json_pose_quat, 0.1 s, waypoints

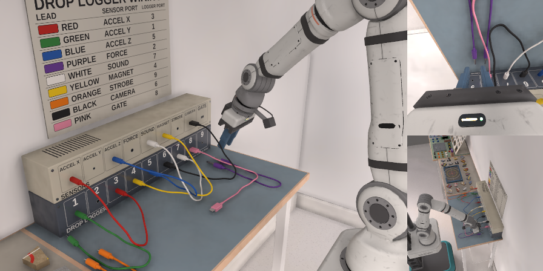R 529 -113 889, 42 -1 -91, 2 100 0, 25. Camera -14 752 1340, 54 -75 -39, -81 -58 0
{"arm": {"position": [0.529, -0.113, 0.889], "rotation": [0.215, 0.008, 0.976, -0.002], "gripper": 0.025}}

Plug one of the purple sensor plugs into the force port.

{"arm": {"position": [0.528, -0.115, 0.878], "rotation": [0.214, 0.004, 0.977, 0.000]}}
